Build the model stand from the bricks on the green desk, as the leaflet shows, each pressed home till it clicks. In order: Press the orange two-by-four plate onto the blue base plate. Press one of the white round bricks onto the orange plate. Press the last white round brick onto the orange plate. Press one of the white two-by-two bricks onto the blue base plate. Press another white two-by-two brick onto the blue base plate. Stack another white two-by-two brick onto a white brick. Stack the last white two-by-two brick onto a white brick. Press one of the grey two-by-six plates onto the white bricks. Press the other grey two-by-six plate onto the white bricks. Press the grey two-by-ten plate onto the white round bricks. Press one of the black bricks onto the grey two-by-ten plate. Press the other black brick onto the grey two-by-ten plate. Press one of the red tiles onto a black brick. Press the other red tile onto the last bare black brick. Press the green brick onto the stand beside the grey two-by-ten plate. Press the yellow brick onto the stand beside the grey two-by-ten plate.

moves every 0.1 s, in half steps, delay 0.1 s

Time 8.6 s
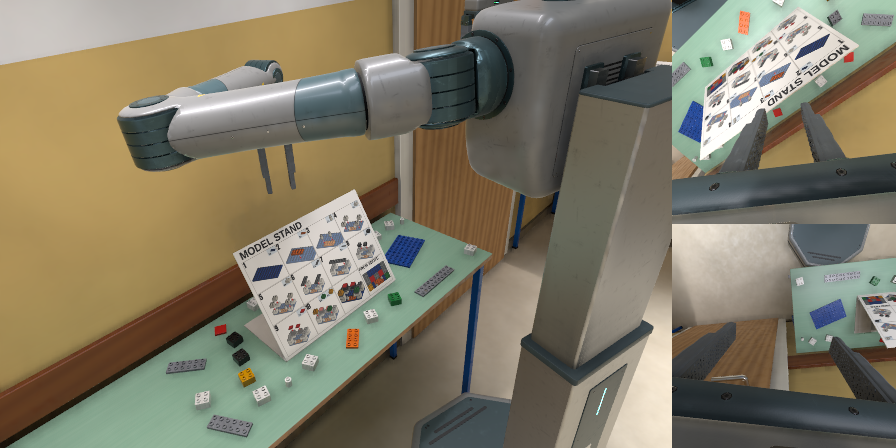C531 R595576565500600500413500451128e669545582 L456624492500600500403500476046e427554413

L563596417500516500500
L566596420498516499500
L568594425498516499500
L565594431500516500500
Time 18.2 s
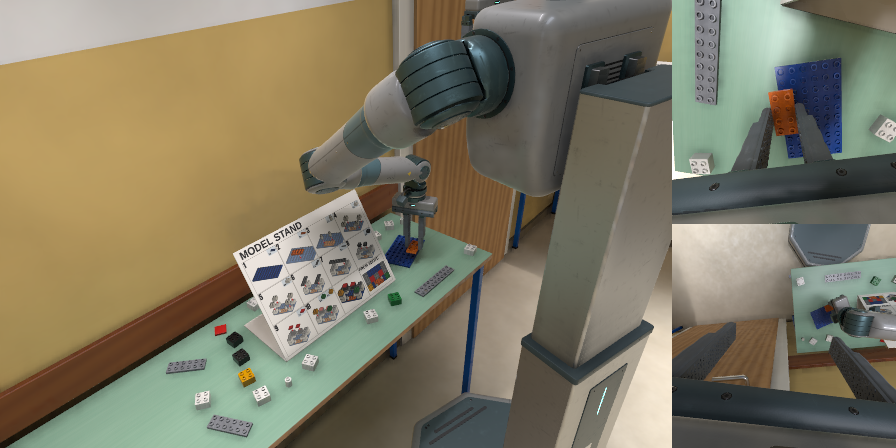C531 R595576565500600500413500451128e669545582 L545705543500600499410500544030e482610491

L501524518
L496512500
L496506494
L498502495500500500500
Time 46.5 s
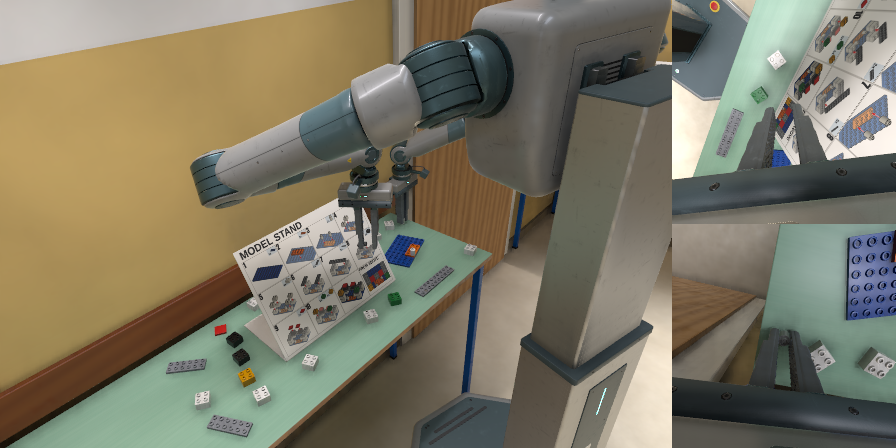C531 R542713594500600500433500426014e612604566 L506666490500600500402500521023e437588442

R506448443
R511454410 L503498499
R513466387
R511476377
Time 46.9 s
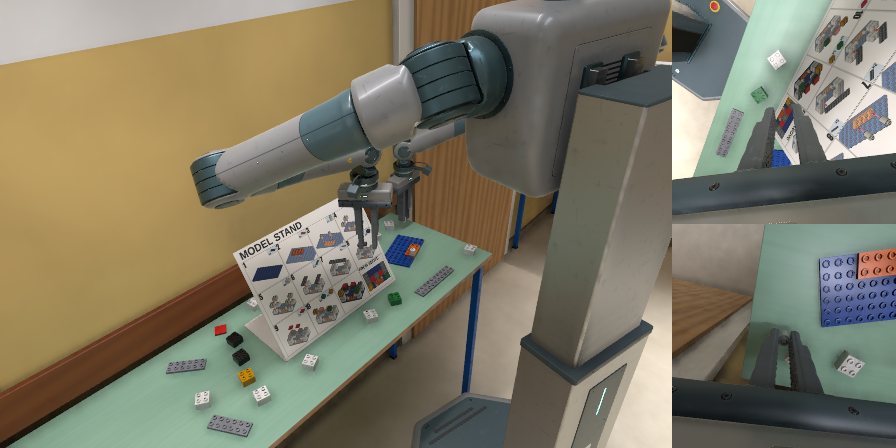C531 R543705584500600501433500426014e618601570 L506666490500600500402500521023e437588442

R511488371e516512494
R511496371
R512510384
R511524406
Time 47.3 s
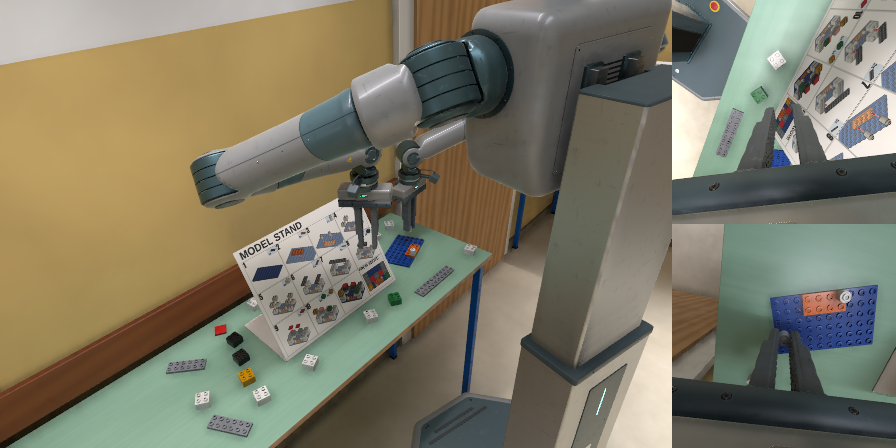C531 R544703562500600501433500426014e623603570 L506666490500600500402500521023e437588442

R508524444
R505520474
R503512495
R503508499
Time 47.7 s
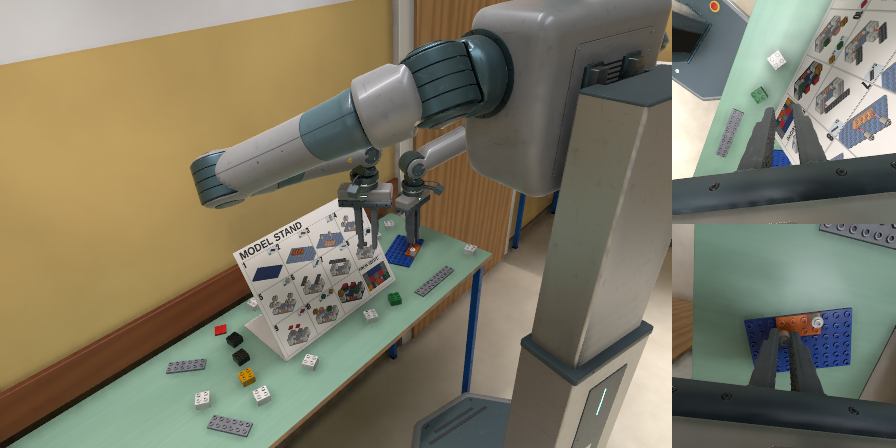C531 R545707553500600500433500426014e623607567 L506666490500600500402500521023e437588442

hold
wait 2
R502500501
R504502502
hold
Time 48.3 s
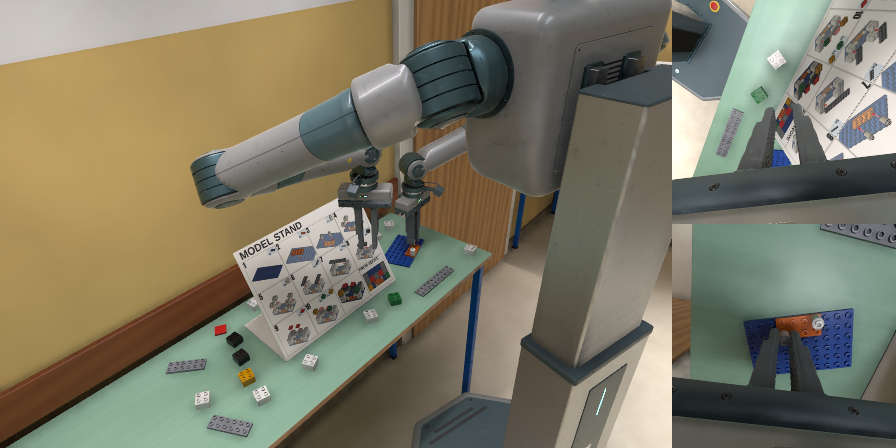C531 R545708553500600500433500426014e623608566 L506666490500600500402500521023e437588442

R502502501
R502502501
R502504501
R502508501
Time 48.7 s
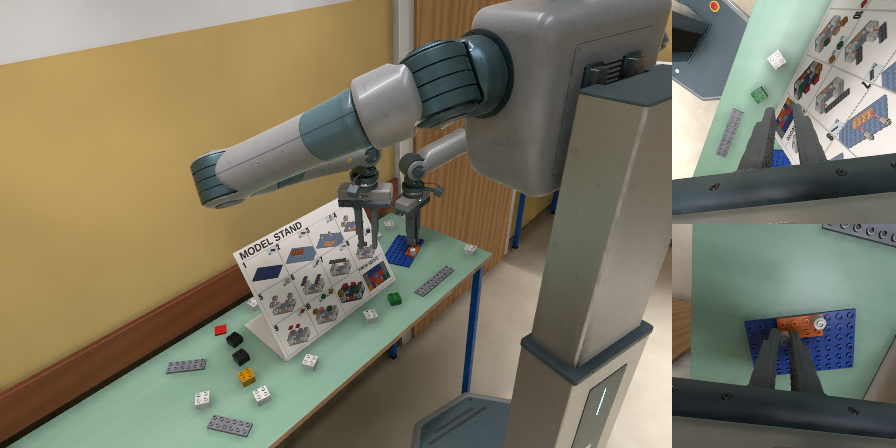C531 R545708553500600500433500426014e623608566 L506666490500600500402500521023e437588442

R502512501
R502512501
hold
R503504499
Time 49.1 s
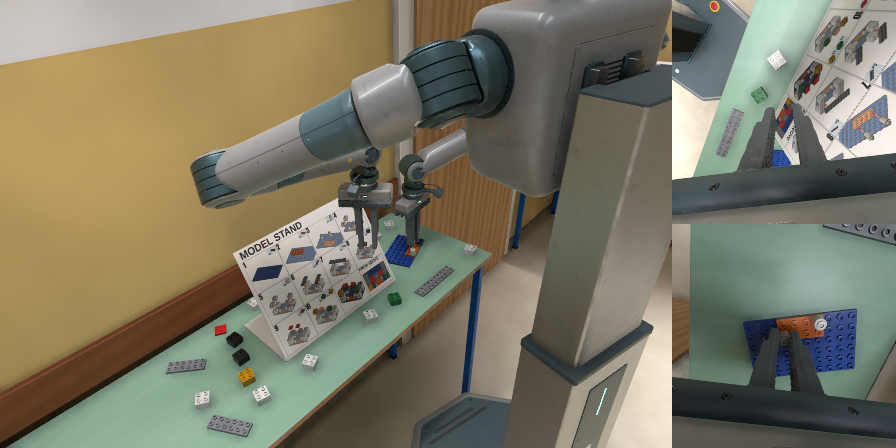C531 R545709553500600500433500426014e623609566 L506666490500600500402500521023e437588442

R503500499
hold
hold
hold
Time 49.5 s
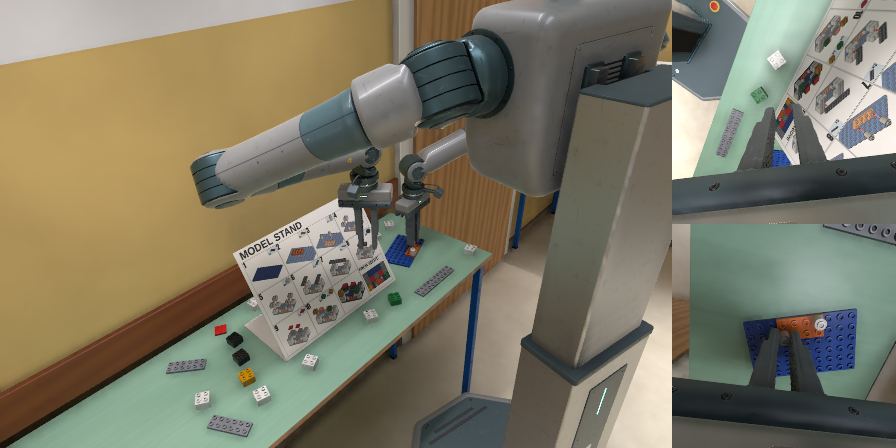C531 R545709553500600500433500426014e623609566 L506666490500600500402500521023e437588442

R503500499500500500515
R503500499500500500509
R502494501
R500476504502504501500
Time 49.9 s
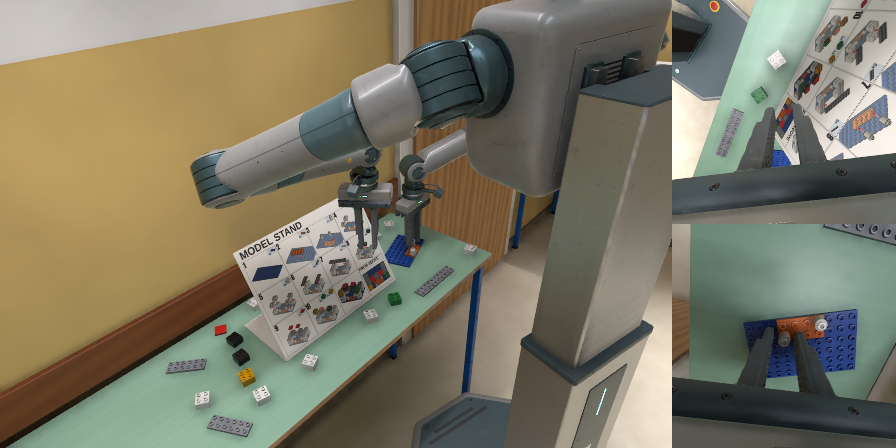C531 R545710553500600500433500426028e623609566 L506666490500600500402500521023e437588442

R497456512502512501523
R485452533500526500500e492476516
R475462559500538500500e482478511
R465476581500546500500e471482506
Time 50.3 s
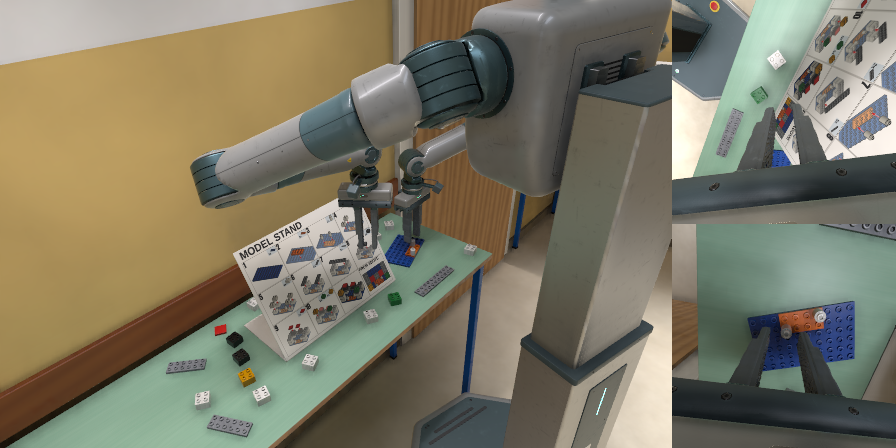C531 R544704555500600500428500430046e623607567 L506666490500600500402500521023e437588442

R461484590500548500500
R460494592500548500500
R460500592500548500500
R464506591502550501500
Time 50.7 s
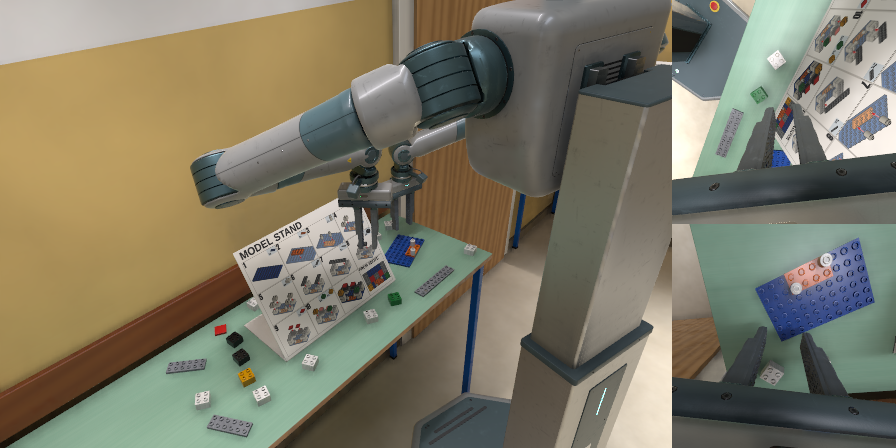C531 R538701570500600500412500453046e618604568 L506666490500600500402500521023e437588442

R466510588502550501500
R474518572502546501500
R482524549502538501500
R493520525504524502500
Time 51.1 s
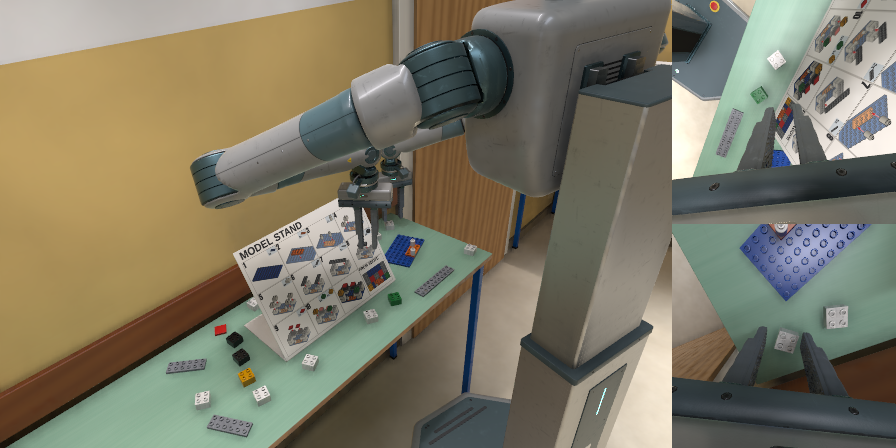C531 R531703586501600499402500481046e608605565 L506666490500600500402500521023e437588442

R499510511504512502500
hold
hold
hold
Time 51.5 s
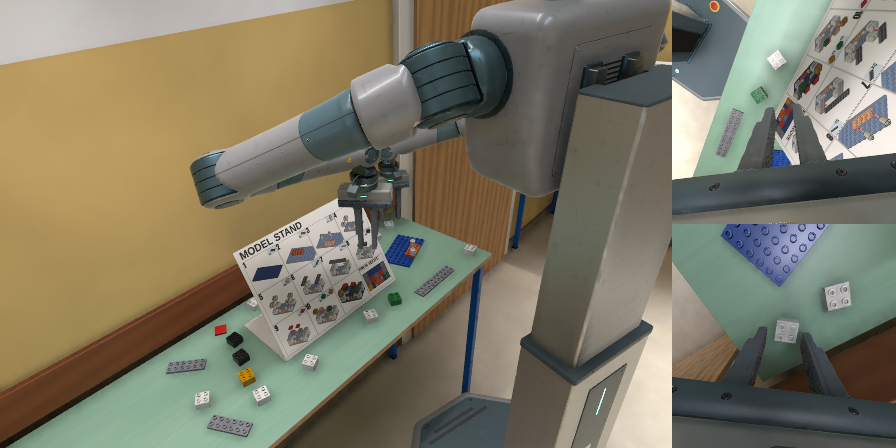C531 R530706589500600500400500491046e605606563 L506666490500600500402500521023e437588442

R498504495
R496510494
R494518493
R497524497
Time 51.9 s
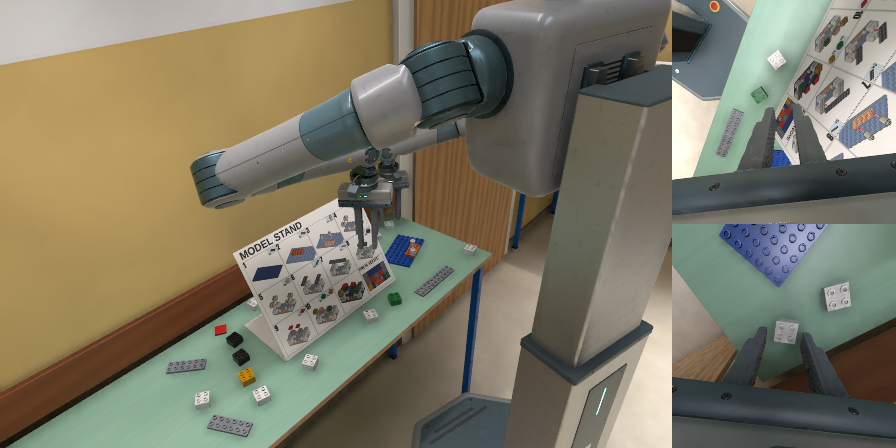C531 R530707589500600500400500491046e604606562 L506666490500600500402500521023e437588442

R500524500500502500500
R502520501
R501512498
R503508499
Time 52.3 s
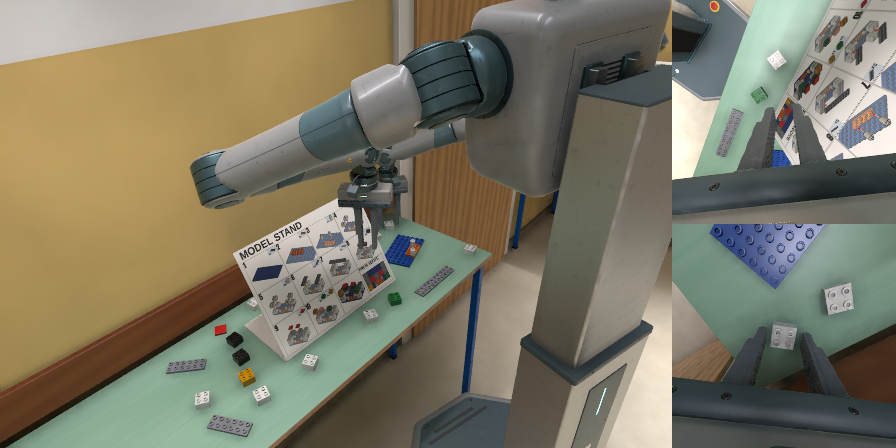C531 R529711588500600500400500492046e601608560 L506666490500600500402500521023e437588442

hold
hold
hold
R503498497500500500460
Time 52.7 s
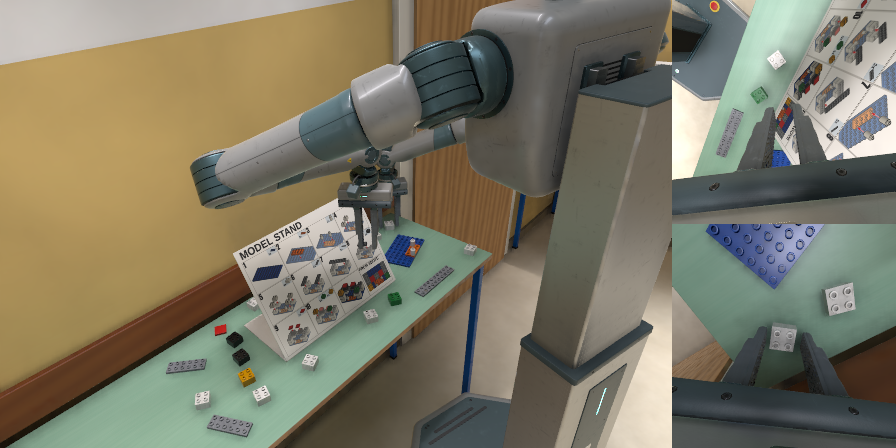C531 R529713588500600500400500492046e601609559 L506666490500600500402500521023e437588442

R503498497500500500460
R503498497500500500468
R503498499
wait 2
R504486495500508500500e503490508
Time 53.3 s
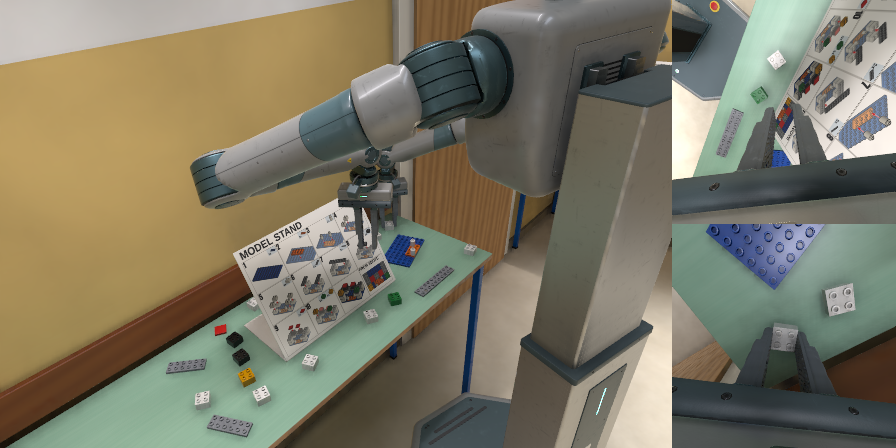C531 R529713588500600500400500492030e601609559 L506666490500600500402500521023e437588442

R508474488500516500500
R513464473500528500500
R517466457499536502500
R523474445499540502500
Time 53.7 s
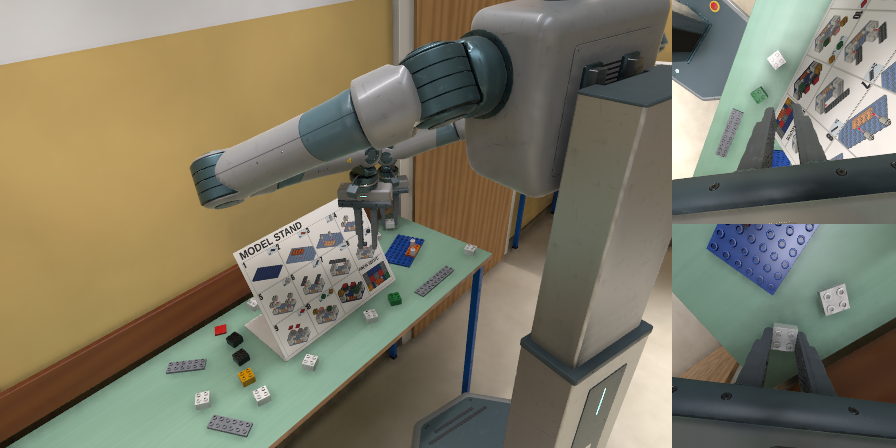C531 R530709586500600500400500503030e604607562 L506666490500600500402500521023e437588442

R528482436499540502500
R528488434500540500500
R530494435498540499500
R525504446498538499500e526518492
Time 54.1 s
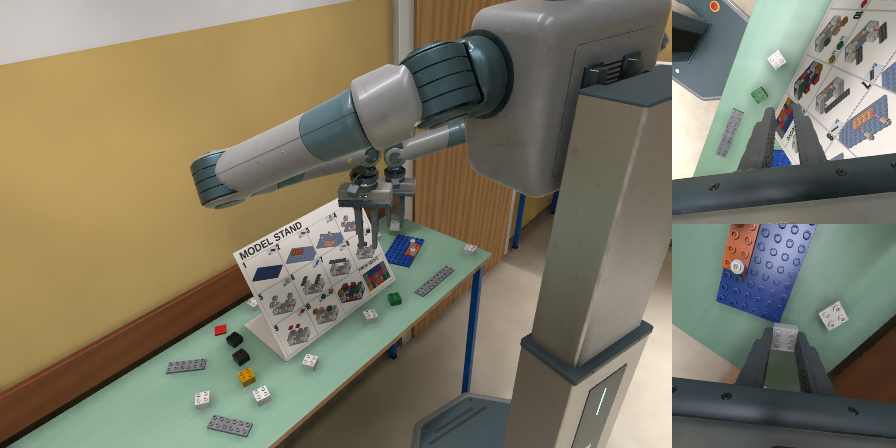C531 R534706575500600501404499527030e614610563 L506666490500600500402500521023e437588442

R518512460498534499500
R511516476500522500500
R507514490500512500500
R504510495
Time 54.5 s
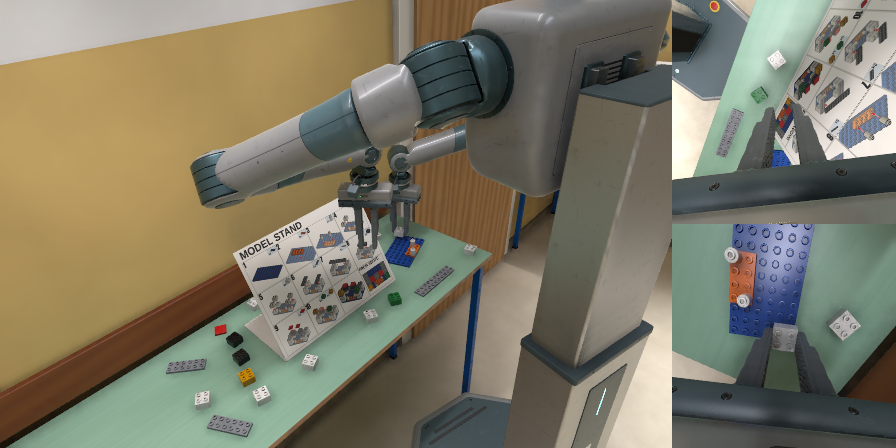C531 R537708569500600500410500544030e617613562 L506666490500600500402500521023e437588442

R503506497
hold
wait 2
R500502500
R499502502
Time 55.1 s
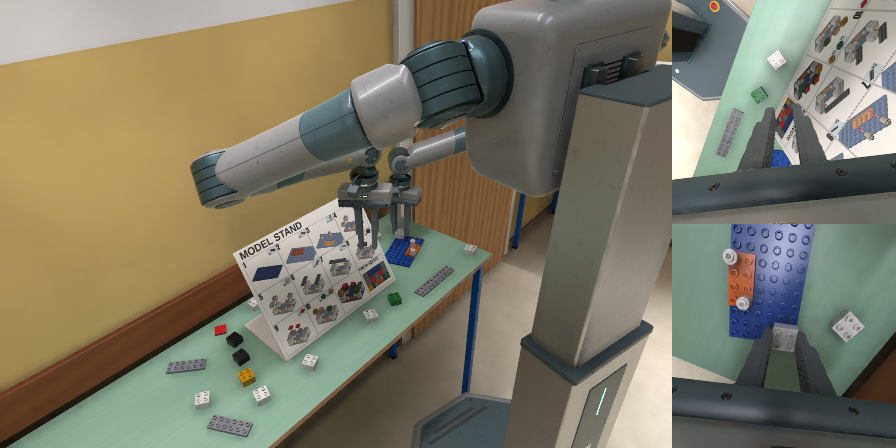C531 R537709568500600500411500545030e618614561 L506666490500600500402500521023e437588442

R499504502
R501502503
R502502501
R503504499
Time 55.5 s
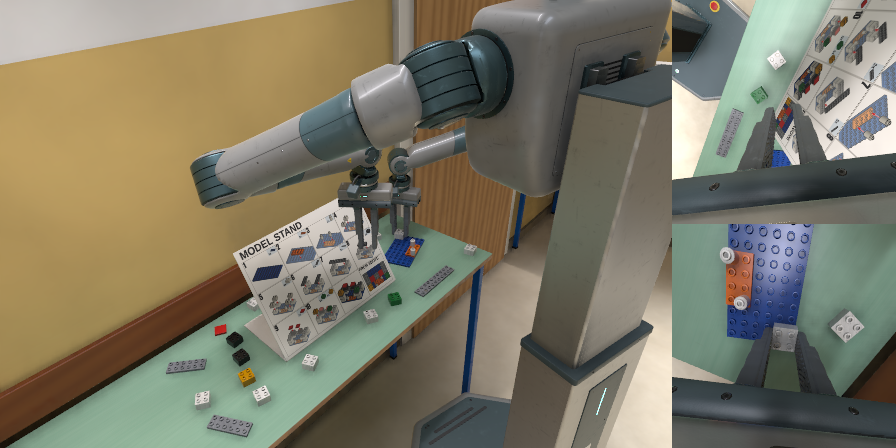C531 R537710569500600500411500545030e617614561 L506666490500600500402500521023e437588442

R503508499
R503512499
R503516497
R503520497
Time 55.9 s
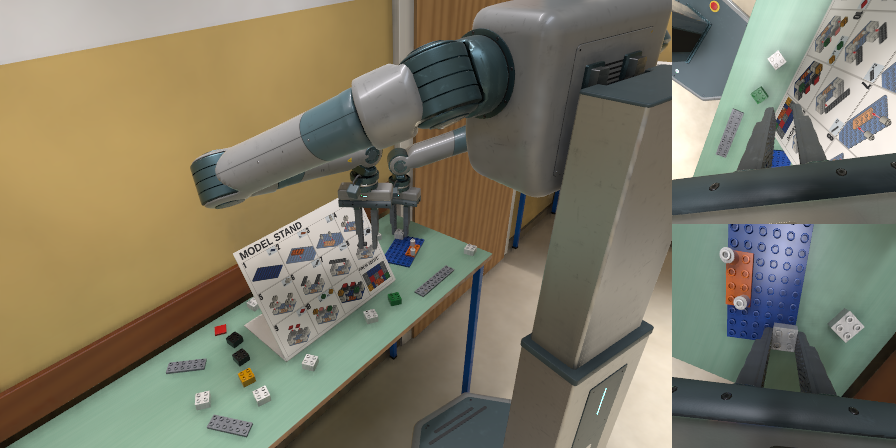C531 R537710569500600500411500545030e616614560 L506666489500600500402500521023e437588442

R505522498
R505520498
R504514500
R503508499
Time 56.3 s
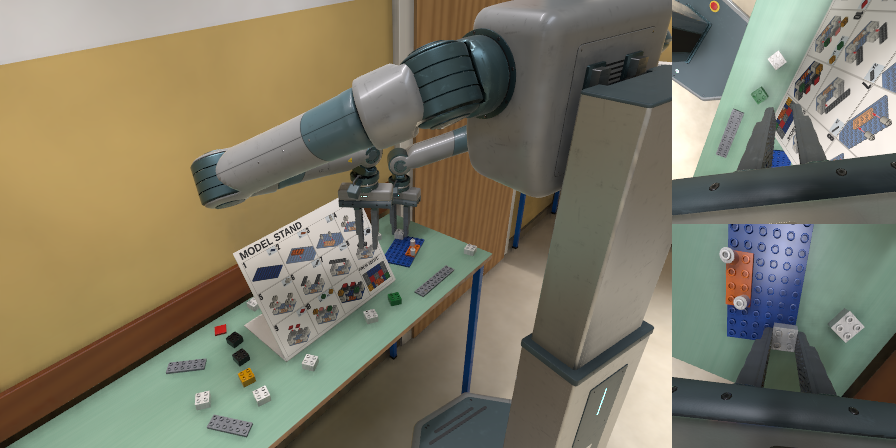C531 R537710569500600500411500545030e616614560 L506666489500600500402500521023e437588442

R503506499
hold
hold
R503500499
R502494501
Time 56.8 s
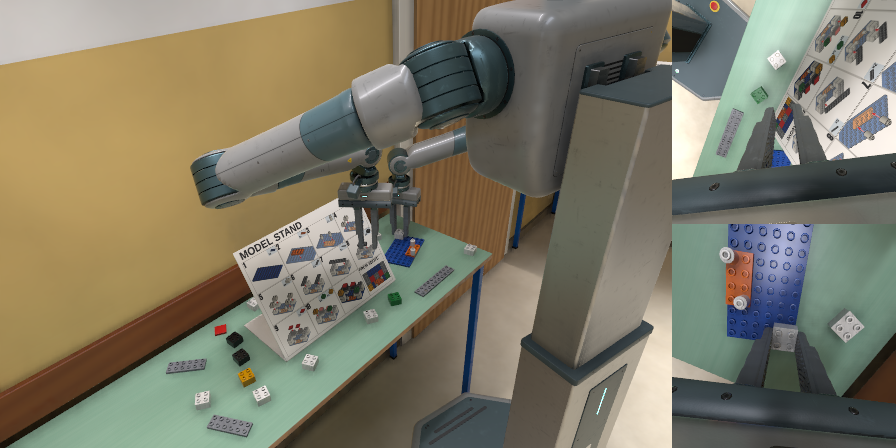C531 R537710569500600500411500545030e617614560 L506666490500600500402500521023e437588442

R504492502
R504492500
hold
hold
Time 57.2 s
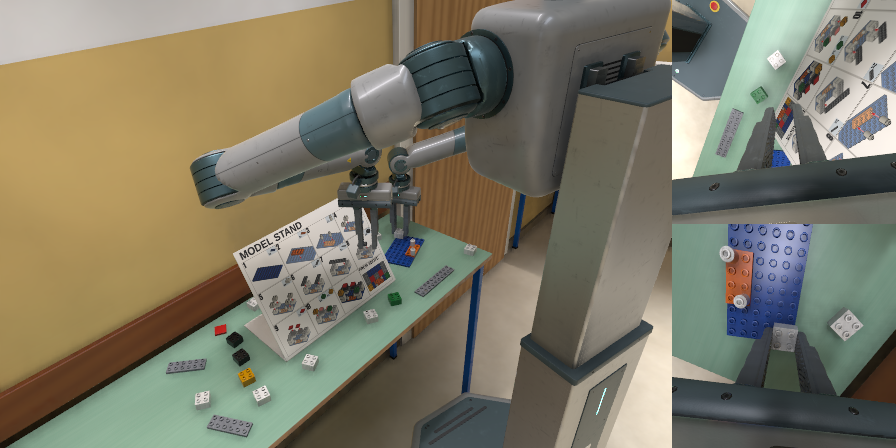C531 R537709569500600500411500545030e617614561 L506666490500600500402500521023e437588442

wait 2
R503500499
hold
R503502499
R503502499
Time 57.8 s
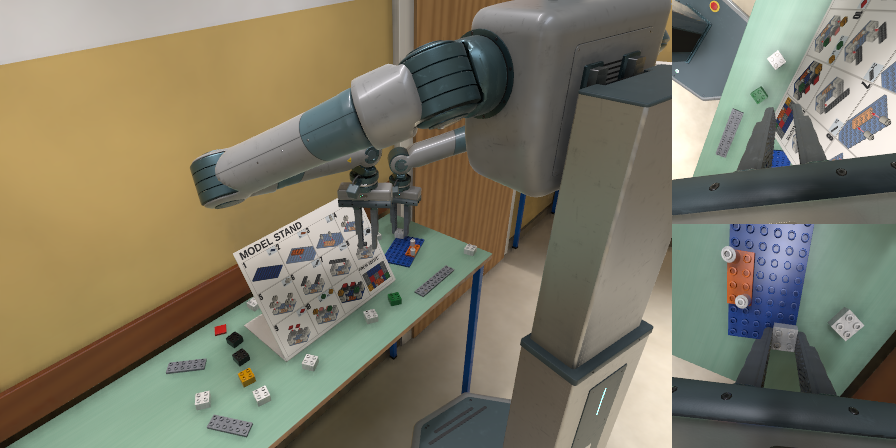C531 R537709569500600500411500545030e618614561 L506666490500600500402500521023e437588442

R501504498
R501504498
R501508498
R501510498
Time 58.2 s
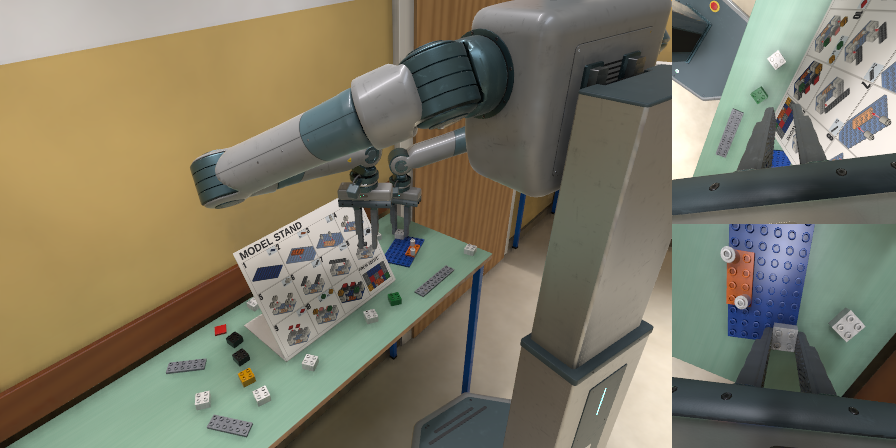C531 R537710569500600500411500545030e617614560 L506666490500600500402500521023e437588442

R501514498
R501518498
hold
hold
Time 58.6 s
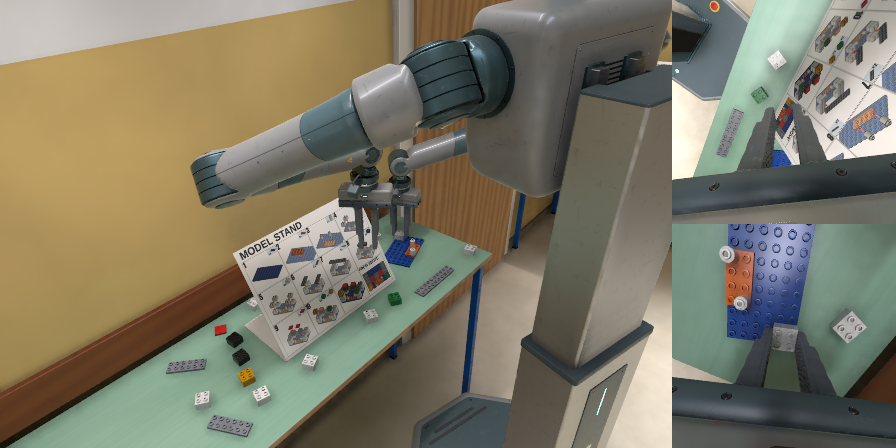C531 R537711569500600500411500545030e617615560 L506666489500600500402500521023e437588442

R503506497
R502498496
hold
hold
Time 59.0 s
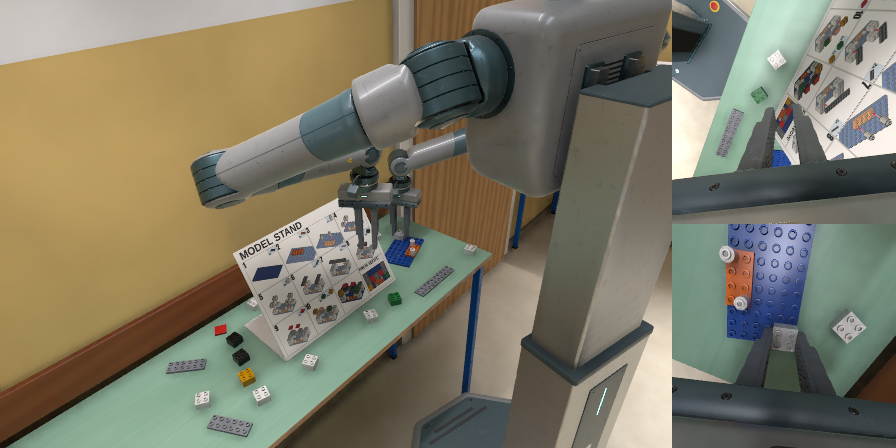C531 R537711569500600500411500545030e617615560 L506666490500600500402500521023e437588442

R503498499
hold
hold
R503498499500500500515
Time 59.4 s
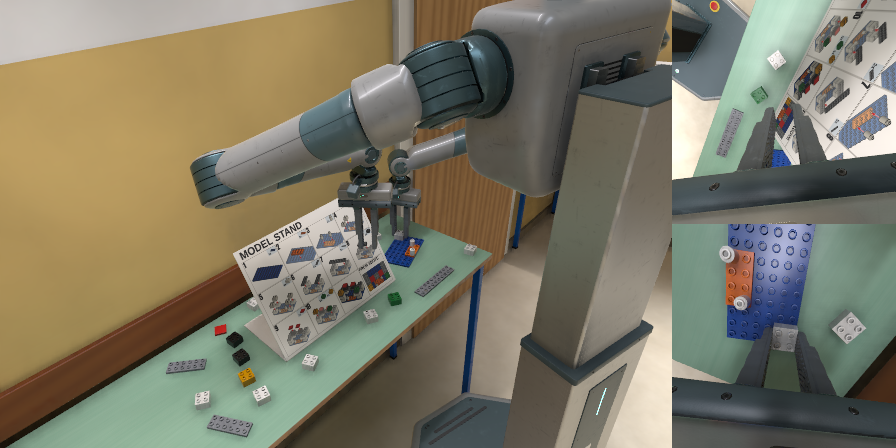C531 R537711569500600500411500545030e617615560 L506666490500600500402500521023e437588442

R503498499500500500509
hold
hold
R503494499
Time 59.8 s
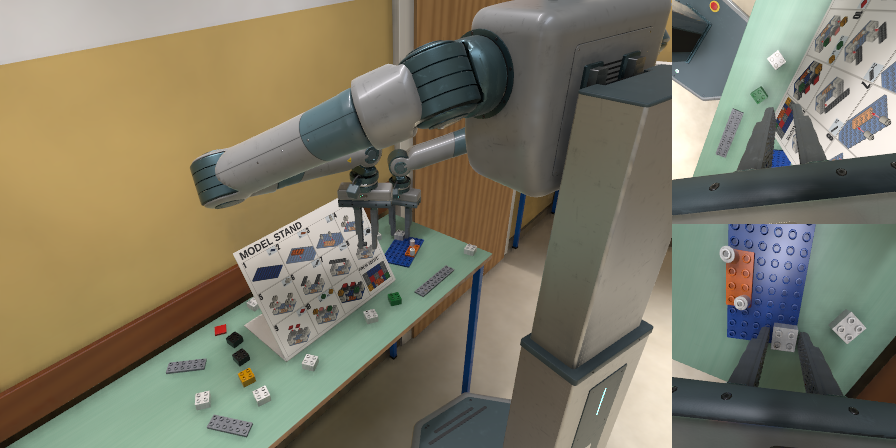C531 R537711569500600500411500545039e617615560 L506666490500600500402500521023e437588442

R503480499500502500500e502488510
R500464500500506500506e502482514
R488458503500518500500
R470464504500530500500
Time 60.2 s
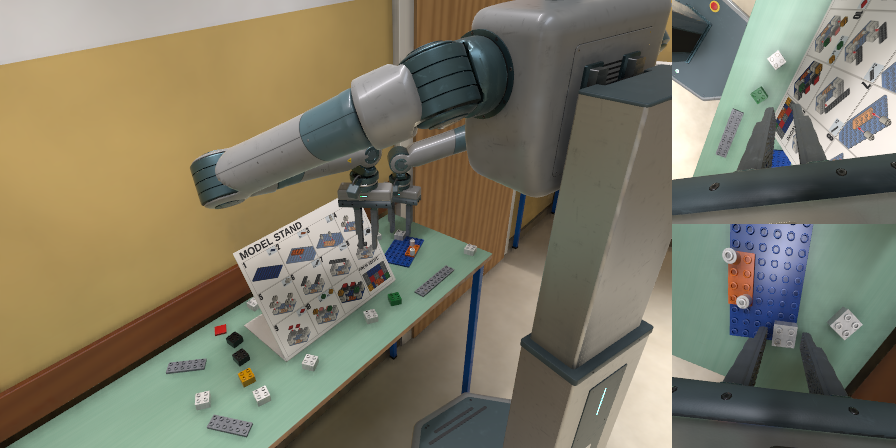C531 R537707569500600500412500547045e618613561 L506666490500600500402500521023e437588442

R451476506500538500500
R441484508500542500500
R437488508500542500500
R438492506500542500500
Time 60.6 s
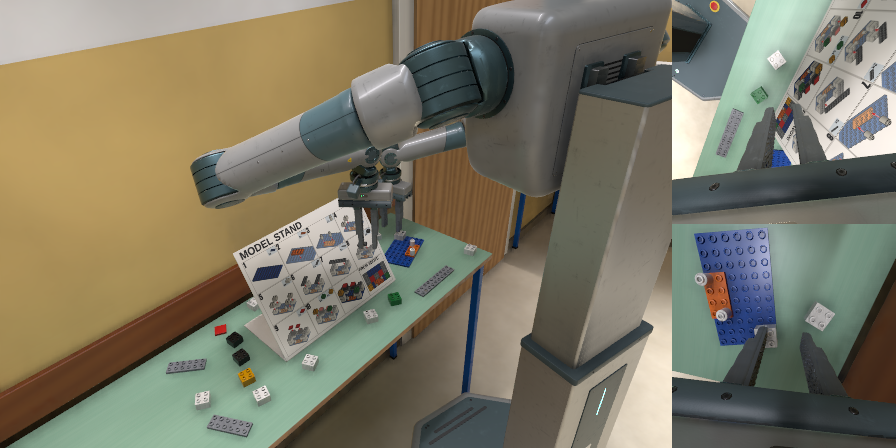C531 R528703570500600500424500566045e611612560 L506666490500600500402500521023e437588442

R440498505502540501500
R449504505502540501500
R463512505502536501500
R476516504502532501500
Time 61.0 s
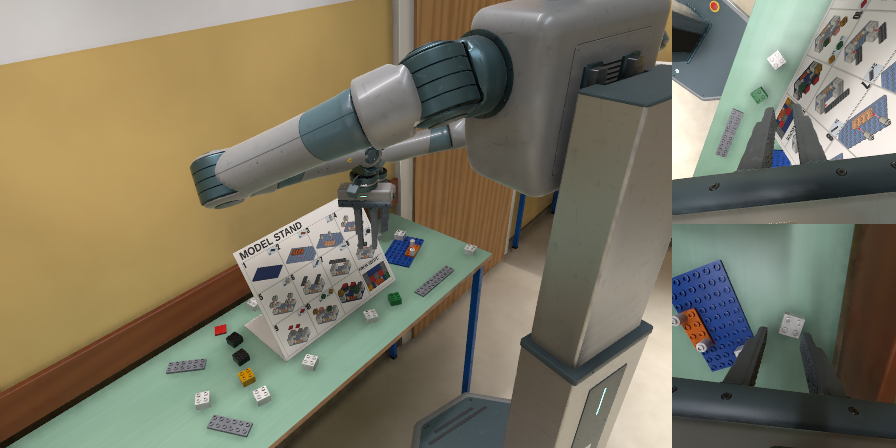C531 R518704572501600500443501582045e599612555 L506666490500600500402500521023e437588442

R490514502501520503500
R497506501
hold
R503498499
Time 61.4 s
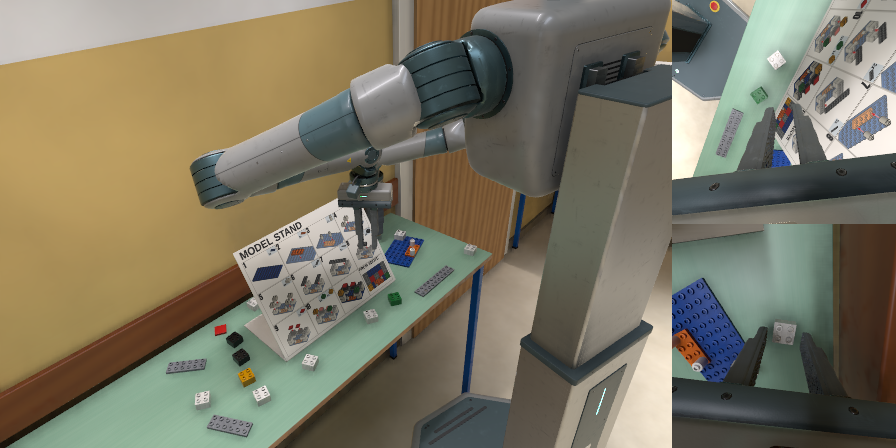C531 R516706572500600500453500588045e595613552 L506666490500600500402500521023e437588442

hold
R503500499
R503510499e488496497
R503520497
R503528497
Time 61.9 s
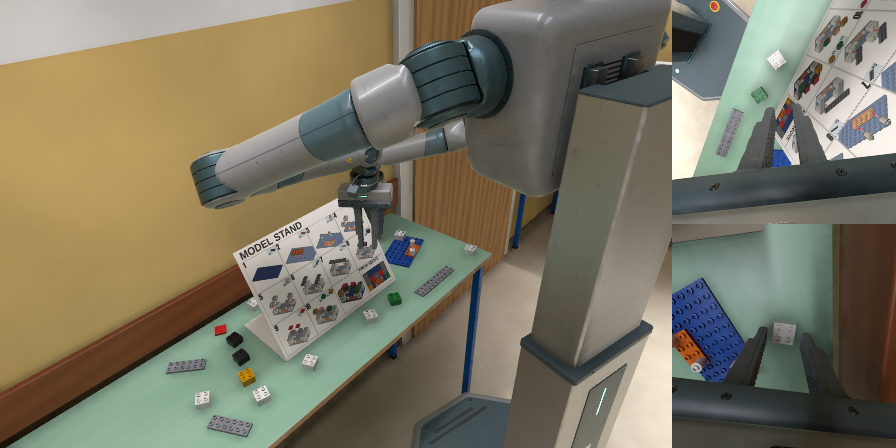C531 R516707572500600500453500588045e595613552 L506666490500600500402500521023e437588442

R502530496
R503524499
R502514501
R502504501
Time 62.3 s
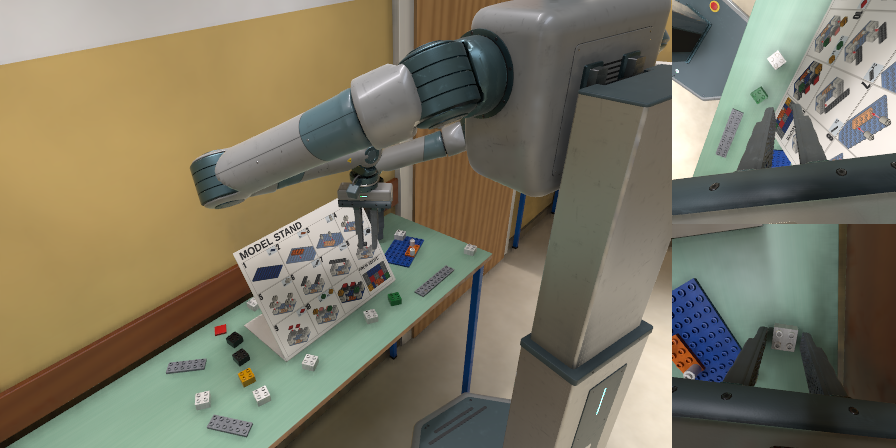C531 R516712572500600500453500588045e593614550 L506666490500600500402500521023e437588442

hold
hold
R503498499500502500460
R503498499500502500460
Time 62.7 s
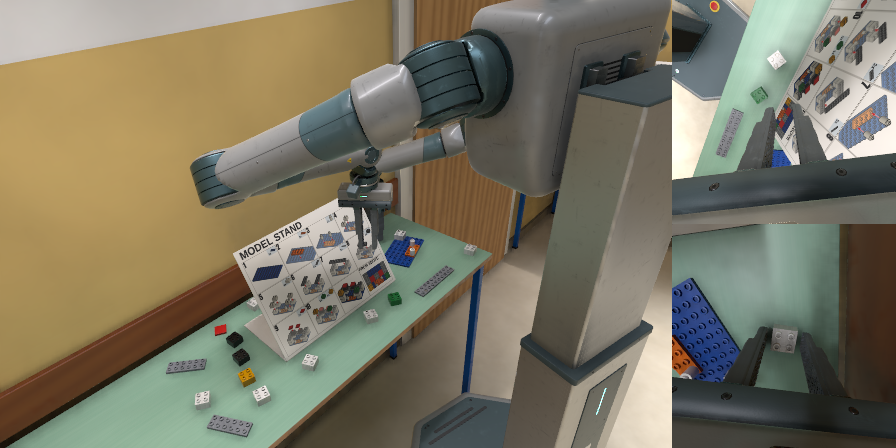C531 R516713572500600500452500588045e592614549 L506666490500600500402500521023e437588442

R503498499500500500469
hold
hold
hold
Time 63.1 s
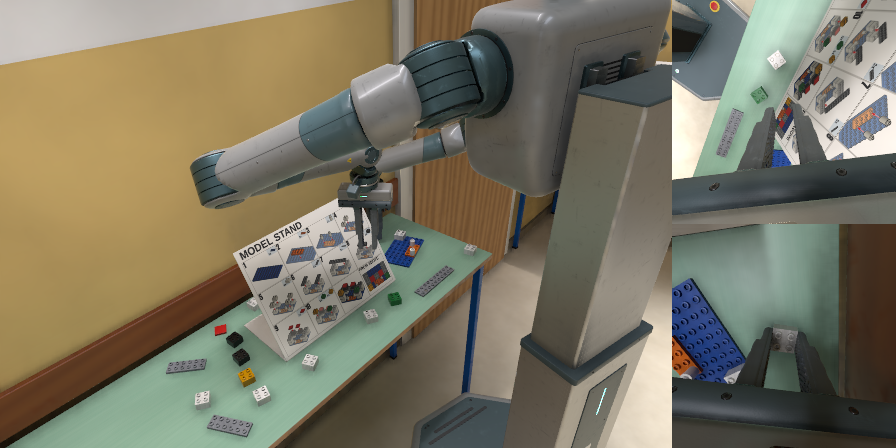C531 R516713572500600500453500588030e592614549 L506666490500600500402500521023e437588442

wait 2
R508476497500490500500
R519454493500480500500
R547438484500468500500
R580442475500462500500e599492557
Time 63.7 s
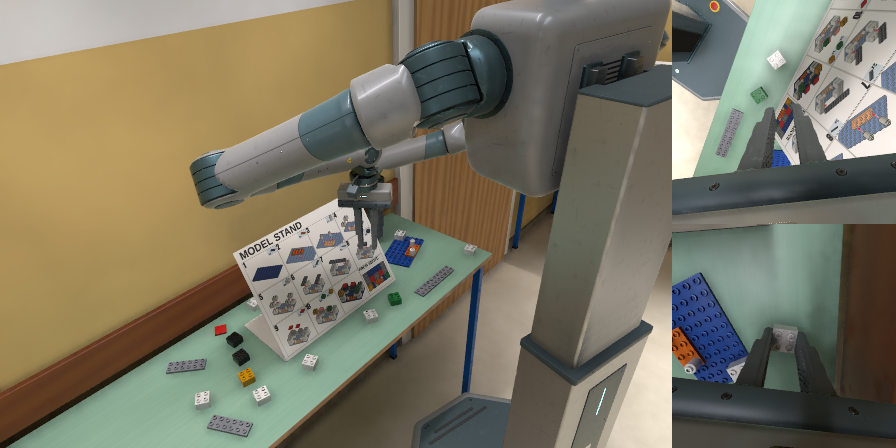C531 R517708572500600501447499585030e595614551 L506666490500600500402500521023e437588442

R607454468498456499500
R620470465498454499500
R626490461496454498500
R622510460499456497500
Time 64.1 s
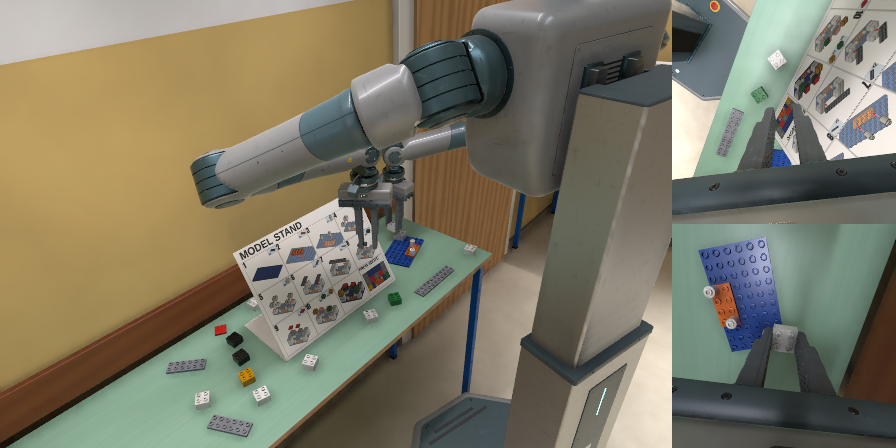C531 R534701567499600501427498568030e615613561 L506666490500600500402500521023e437588442

R602530466499458497500
R574544477499462497500
R542540486498474499500
R516528494498486499500e503502499
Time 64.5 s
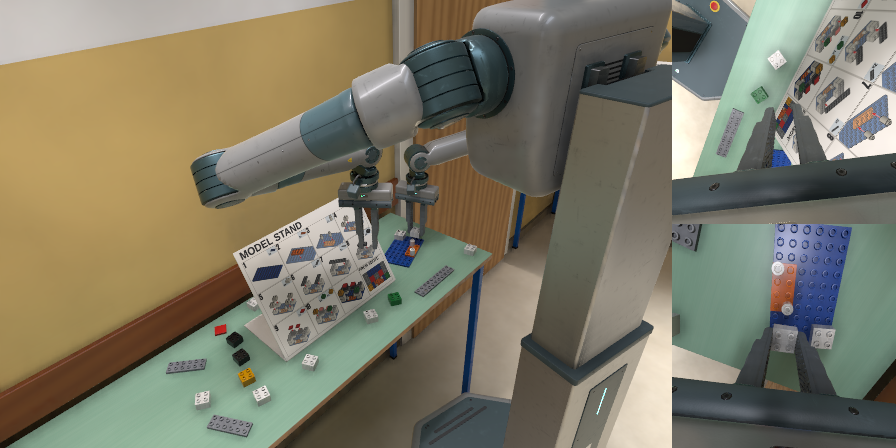C531 R550706561500600501412500548030e631614563 L506666490500600500402500521023e437588442

R504516495
R501508498
hold
L503498499
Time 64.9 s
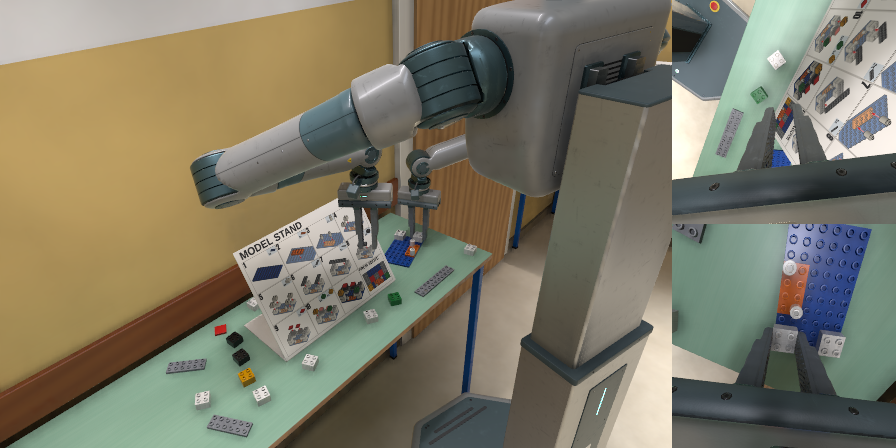C531 R551709561500600500411500545030e632615562 L506666490500600500402500521023e437588442

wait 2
R502500501
R502502501
R501502503
R500502500
R502502501
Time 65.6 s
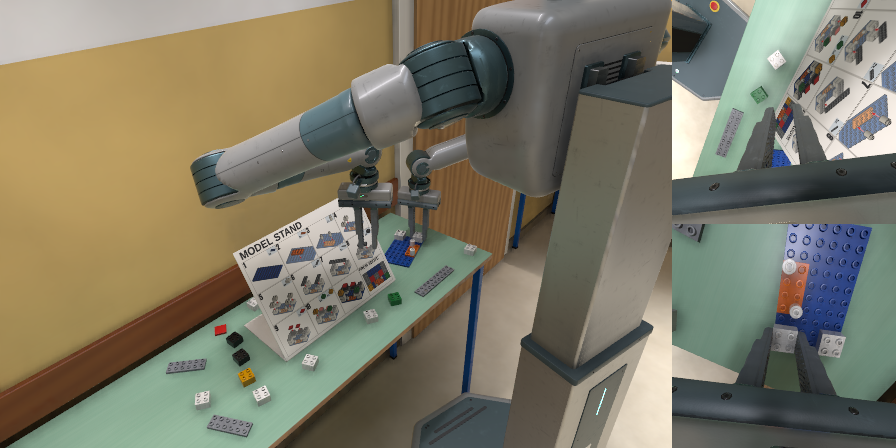C531 R551710561500600500411500545030e632615562 L506666490500600500402500521023e437588442

R502502501
R502502501
R503504499
R503506499
